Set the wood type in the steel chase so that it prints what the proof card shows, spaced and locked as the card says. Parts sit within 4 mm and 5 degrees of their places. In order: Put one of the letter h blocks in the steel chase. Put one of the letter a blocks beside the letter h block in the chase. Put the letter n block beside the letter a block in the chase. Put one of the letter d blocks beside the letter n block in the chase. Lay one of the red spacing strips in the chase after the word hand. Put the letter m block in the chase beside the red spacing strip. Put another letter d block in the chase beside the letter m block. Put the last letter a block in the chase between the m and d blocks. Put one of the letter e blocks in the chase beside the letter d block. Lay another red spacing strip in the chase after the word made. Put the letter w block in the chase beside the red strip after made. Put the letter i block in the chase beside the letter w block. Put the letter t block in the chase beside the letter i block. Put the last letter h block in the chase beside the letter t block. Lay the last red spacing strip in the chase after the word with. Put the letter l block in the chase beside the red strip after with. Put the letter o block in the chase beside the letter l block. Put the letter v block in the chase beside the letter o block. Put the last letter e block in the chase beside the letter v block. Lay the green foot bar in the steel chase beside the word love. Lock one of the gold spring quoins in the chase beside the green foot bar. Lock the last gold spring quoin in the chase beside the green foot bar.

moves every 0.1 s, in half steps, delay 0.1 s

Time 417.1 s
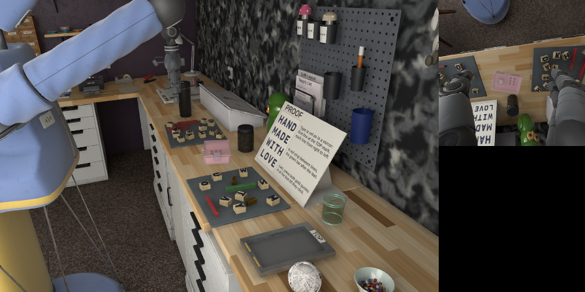C524 R448599620500600500487500599152t500408677i515590678m485590678e459505512

R498498500
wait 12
Re504500502
Re506498502
R498500500e506496502
Re506496502
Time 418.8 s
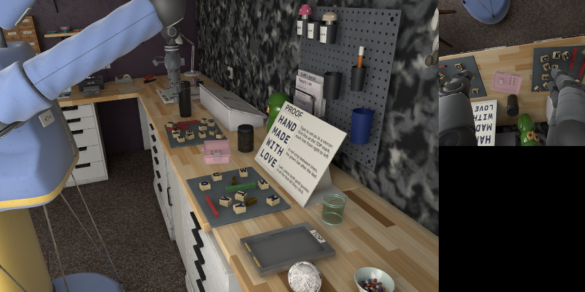C524 R448599620500600500487500599152t500408677i515590678m485590678e459505512

Re506496502
Re508496501
Re508494501
Re508492501
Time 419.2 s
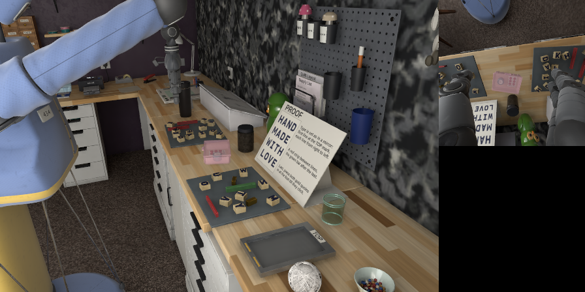C524 R448599620500600500487500599152t500408677i515590678m485590678e461502513

Re508494501
Re510492501
Re510490503
Re510490503
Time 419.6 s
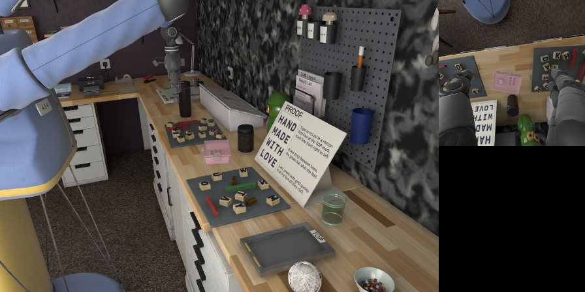C524 R448599620500600500487500599152t500408677i515590678m485590678e462501513

Re510490503
Re508488503
Re508488503
Re510490503
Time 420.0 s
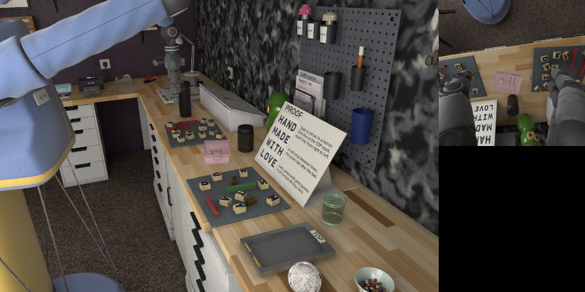C524 R448600620500600500487500599152t500408677i515590678m485590678e464497514

Re510488503
Re508486503
R496500500e508488503
Re508488503
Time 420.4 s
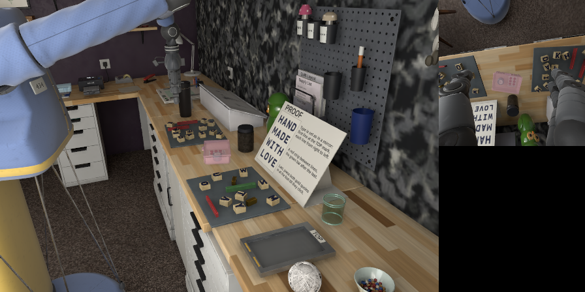C524 R448600620500600500487500599152t500408677i515590678m485590678e466493515

Re508488503
Re508488503
Re508488503
Re508486503
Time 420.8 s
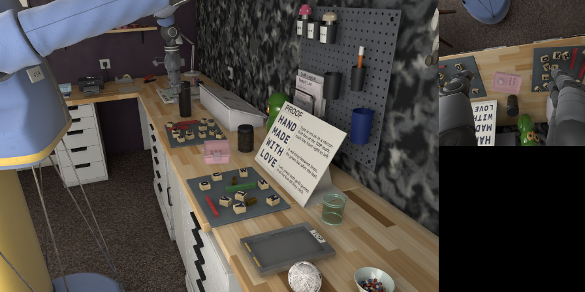C524 R448600620500600500487500599152t500408677i515590678m485590678e467490516

Re506486504
Re506488504
Re506488504
Re506486504
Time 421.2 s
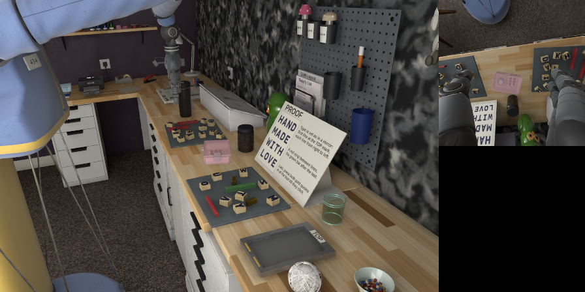C524 R448600620500600499487500599152t500408677i515590678m485590678e468486518

Re506486504
Re506486504
Re504488504
Re504490502
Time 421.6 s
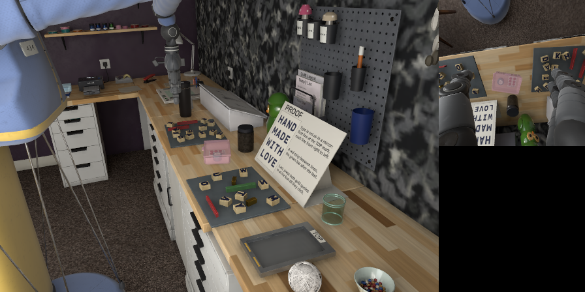C524 R448600620500600500487500599152t500408677i515590678m485590678e469482519

Re504490502
Re504488504
Re502486504
Re502490504
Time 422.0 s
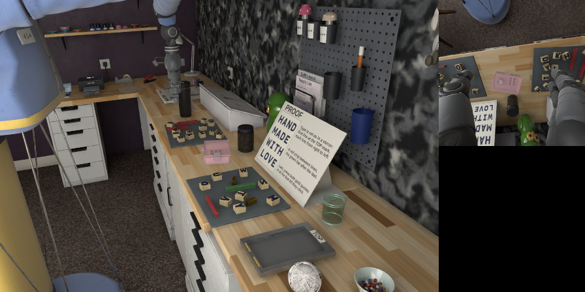C524 R448600620500600500487500599152t500408677i515590678m485590678e469479520

Re502490504
R498496500e502488504
Re502488504
Re502488504
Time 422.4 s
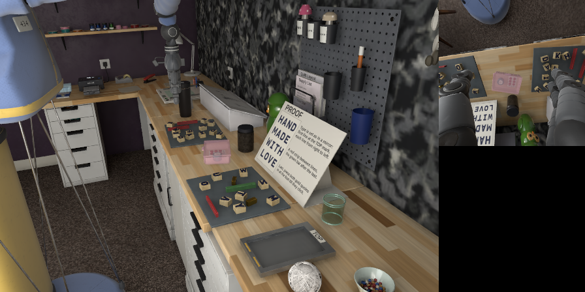C524 R448600620500600500487500599152t500408677i515590678m485590678e470476521

Re502492502
hold
Re500494502
Re500490502
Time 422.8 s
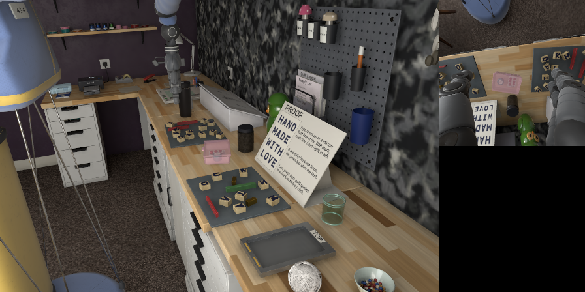C524 R448600620500600500487500599152t500408677i515590678m485590678e470474522

R498494500e500492502
Re500498502
hold
hold
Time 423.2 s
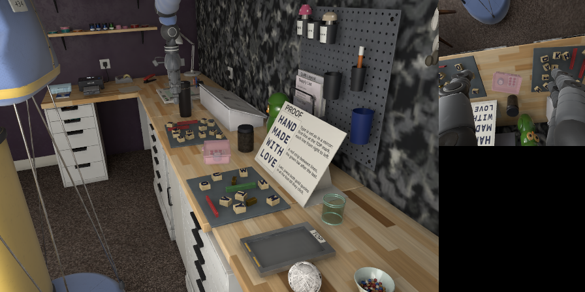C524 R448599620500600500487500599152t500408677i515590678m485590678e470472523

Re500498500
hold
Re502500498
hold
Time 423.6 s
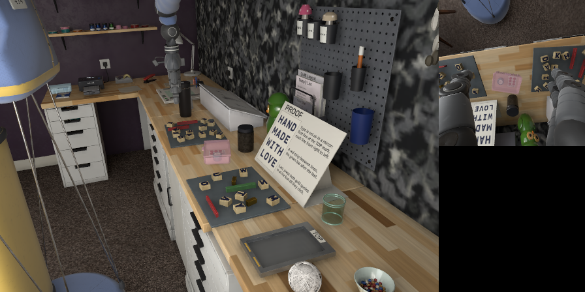C524 R448599620500600500487500599152t500408677i515590678m485590678e470472523

hold
hold
hold
hold
B502505503
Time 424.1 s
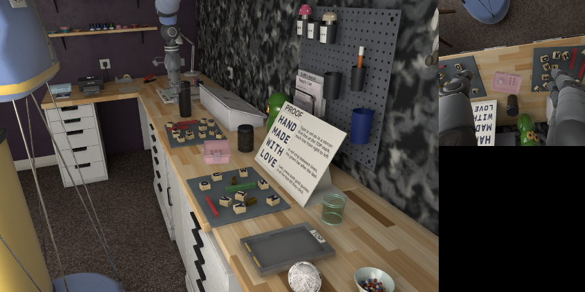C524 R448599620500600500487500599152t500408677i515590678m485590678e470472523

B506514509
B510524515
B513533520
B517541525
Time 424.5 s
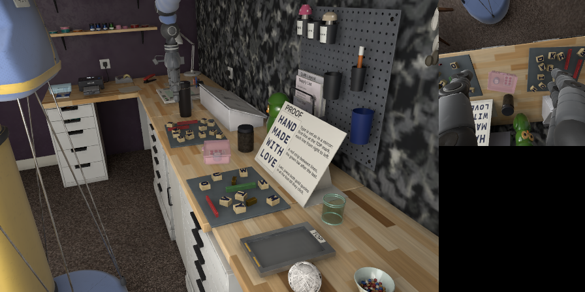C524 R447599632500600500484500599152t500408677i515590678m485590678e472472540

B519548530
B521554533
B523558536
B524561538
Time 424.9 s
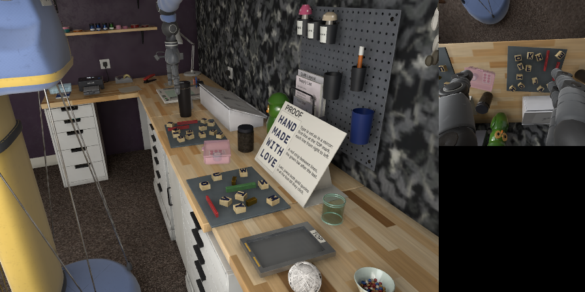C524 R441599667500600500475500597152t500408677i515590678m485590678e475472579

B524562538
B523561537
B522558536
B521553533
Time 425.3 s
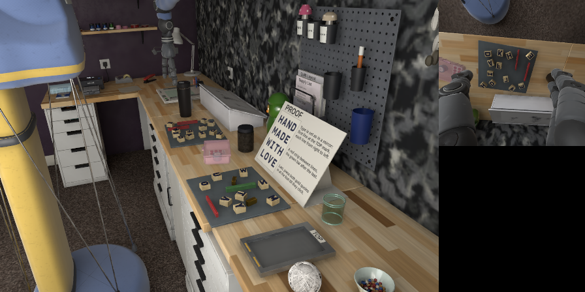C524 R429600709500600500464500593152t500408677i515590678m485590678e473472625

B519547530
B516540525
B513532520
B509523514
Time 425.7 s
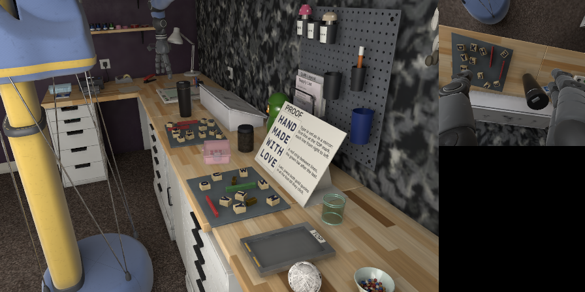C524 R418600738500600499456501590152t500408677i515590678m485590678e470472655

B505512508
hold
hold
hold
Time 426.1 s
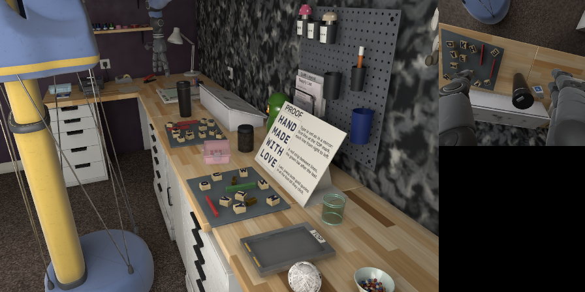C524 R414599745500600499454501589152t500408677i515590678m485590678e469471661

hold
hold
R511504491500488500500t500507500i500493500m500493500
R526508476500474500500t500512500i500488500m500488500
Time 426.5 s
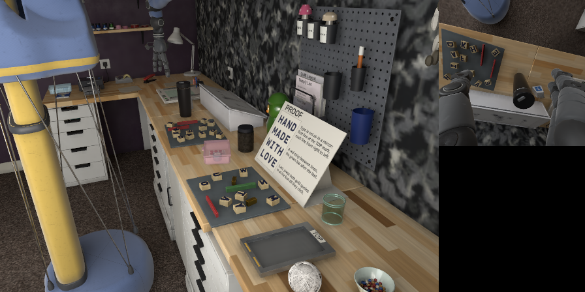C524 R415599745500600500453500588152t500408677i515590678m485590678e469472660

R541514461500460500500t500511500i500489500m500489500
R554518450500448500500t500509499i500490499m500490499
R571524436500442500500t500507500i500489500m500489500e542480449
R581528430500440500500t500506500i500489500m500489500e549480438
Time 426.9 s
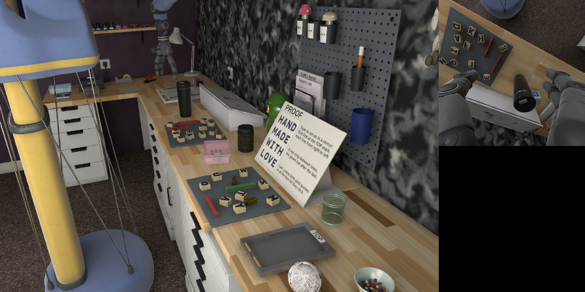C524 R426604735500600500426500567130t500423677i515575678m485575678e477468651

R585530427500440500500t500506500i500488500m500488500e549480434
R585530427500442500500t500507500i500489500m500489500e543480436
R583530427500442500500t500507500i500489500m500489500e539484439
R583526429500440500500t500508500i500488500m500488500e537484439
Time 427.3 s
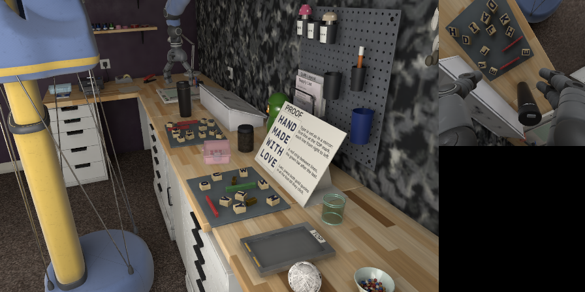C524 R445611719500600500404500527107t500431677i515561678m485561678e486463637

R585526431500440500500t500508500i500488500m500488500e534486441
R583530429498442500500t500509499i500488496m500488496e530496446
R583534429498442500500t500509499i500488490m500488490e539522431
R581536432500440500500t500510500i500487485m500487485e546546416
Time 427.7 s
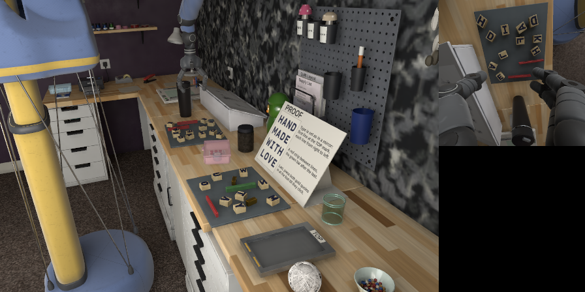C524 R464618703500600500402500482082t500441677i515546676m485546676e494463623

R581534428500440500500t500509500i500488486m500488486e545552408
R581532430500442498500t500512493i500496492m500496492e537548413
R579534432500440498500t500512488i500497496m500497496e533554411
R575536436500442498500t500512485i500498499m500498499
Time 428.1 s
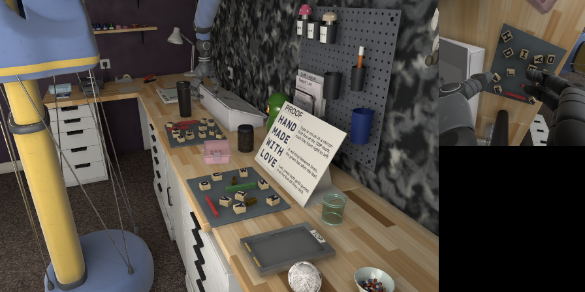C524 R482626687500600500420500440056t500454673i515533661m485533661e503473602

R560542447500448500500t500511489i500500499m500500499
R543542463500456500500t500503500i500498499m500498499
R524536478500468498500t500497502i500499500m500499500
R508526493502480498500t500500497
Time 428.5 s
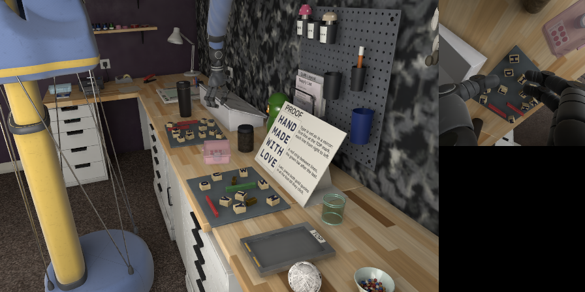C524 R494635677499600500446499416044t500466661i515532660m485532660e505475597

R500516500500490498500t500503495
R496506500t500502498i500499500m500499500
R496500500t500504499i500496499m500496499
Rt500499500i500499500m500499500e511574441
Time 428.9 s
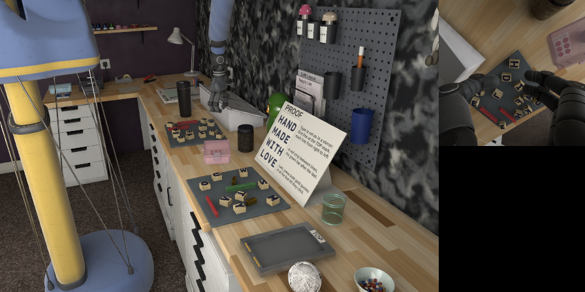C524 R496639676500600500454500411042t500466659i515531660m485531660e504478598

Rt500504498i500497499m500497499e511574441
Rt500501499i500502500m500502500e511574441
Rt500501500e511574441
Re511574441
R496496502
R494494502
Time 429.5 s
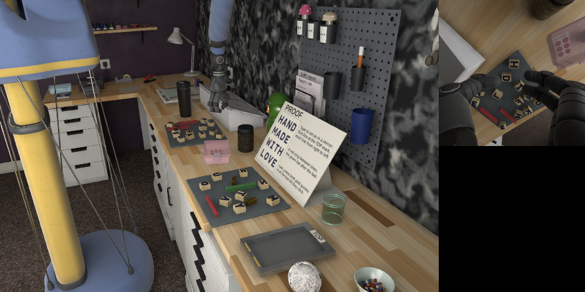C524 R496639676500600500454500411040t500468659i515531660m485531660e504478598

R494494502
R496496502e512574443
Re510574443
Re512574443
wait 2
R496516498
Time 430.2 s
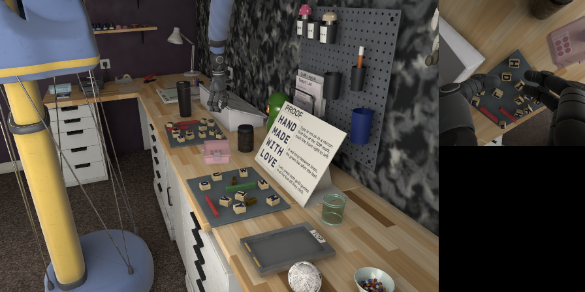C524 R495639676500600500454500411040t500468659i515531660m485531660e504477598

R492536497e504568478
R488562495e505616458
R487582491e497630460
R487588491e490608479
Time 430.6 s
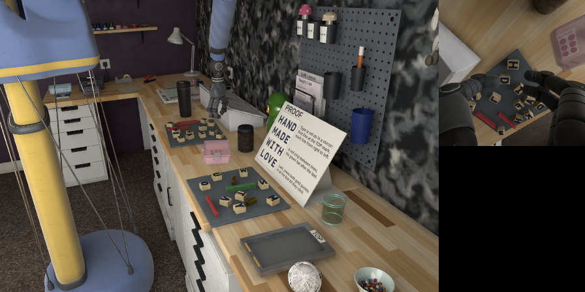C524 R493652675499600499454499411040t500468659i515531660m485531660e505498592

R490580495e486574503
R492560501
R496536502
R498518500
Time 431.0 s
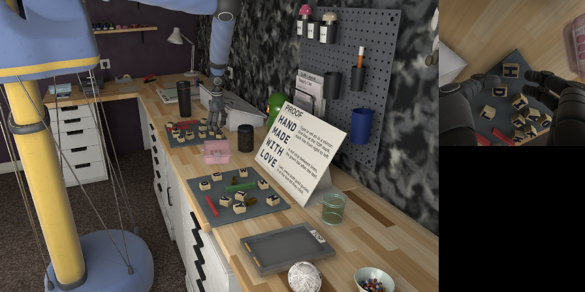C524 R492666675500600499454499411040t500468659i515531660m485531660e502509593

R498506498502500500500
R498500498
hold
hold
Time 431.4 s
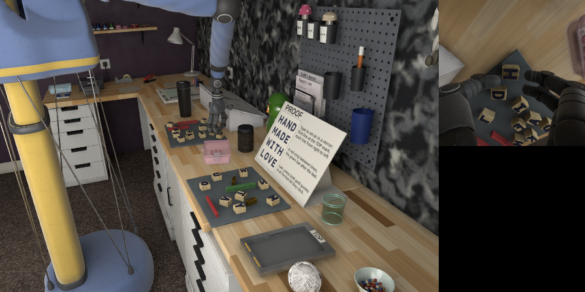C524 R492667674500600500454500411040t500468659i515531660m485531660e502510592

hold
R496510498
R498524496500498500500e494534494
R500526496e493540487
R500520498e493534489
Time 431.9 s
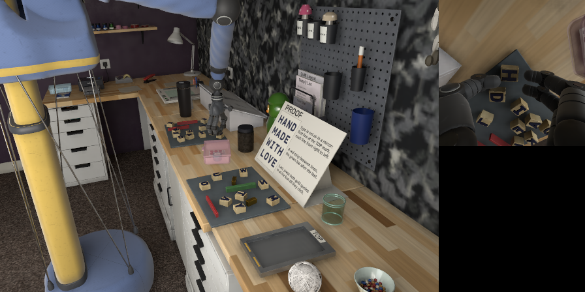C524 R492671674499600500455500411040t500468659i515531660m485531660e501515591

R498510500e494524496
R496504500
R496500502
hold
